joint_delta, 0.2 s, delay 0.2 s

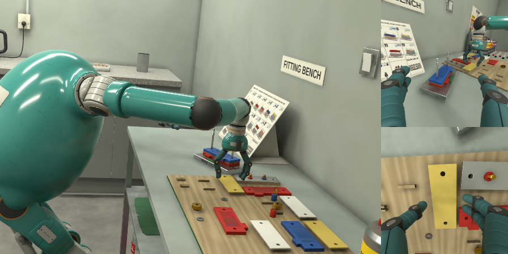R joints 87 84 -60 100 91 -85 58, 517 -351 51, 0 0 -100, 94 -34 0, 67, tips 0 -43 146, 12 42 147, -12 42 147. L joints 72 66 -59 110 14 7 145, 559 19 129, 42 -90 -9, -91 -42 0, 126, tips 0 75 145, 12 -74 147, -12 -74 147. Torso joints 371. Base. Camera -479 -1547 583, 54 80 -24, 84 -53 11

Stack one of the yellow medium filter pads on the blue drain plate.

R490495497499492511501498t500502500i500499500m500499500 B500500500
